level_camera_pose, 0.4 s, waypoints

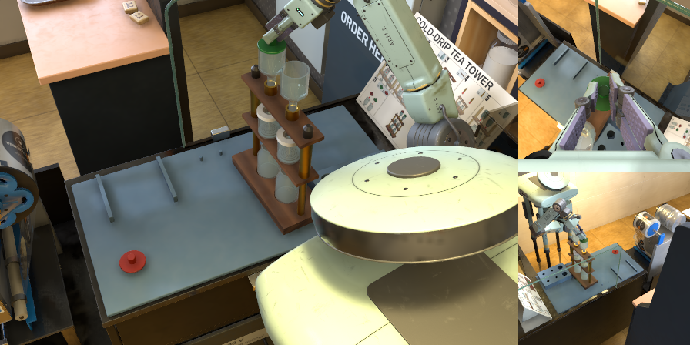R 32 662 980, -54 78 32, 52 0 86, 17. Base. Camera 1111, 0 74 67, 100 0 0
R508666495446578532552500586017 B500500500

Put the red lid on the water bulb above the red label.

R508666495446578533552500586042
